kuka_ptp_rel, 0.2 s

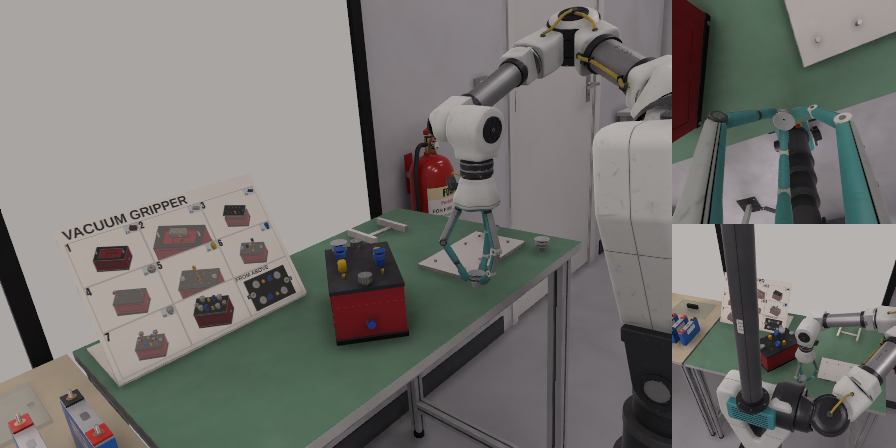R joints 121 35 -118 125 -80 68 42, 368 -63 54, 3 2 -100, -76 -65 -4, 24, tips 0 -19 198, 15 9 199, -16 9 199. Torso joints 304. Base. Camera -188 721 517, 74 -59 -33, -66 -74 -13

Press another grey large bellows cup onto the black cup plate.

PTP_REL {A1 3.46, A2 0.87, A3 2.17, A4 3.84, A5 -3.15, A6 -1.88, A7 6.54}
GRIP(8.8)
